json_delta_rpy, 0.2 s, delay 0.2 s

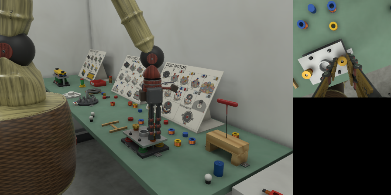R 455 -214 81, 0 0 -100, -21 -98 0, 27. Base. Camera 98 -934 449, 40 87 -28, 91 -42 -1

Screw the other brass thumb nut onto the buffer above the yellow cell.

{"arm": {"grip": 0.28}}
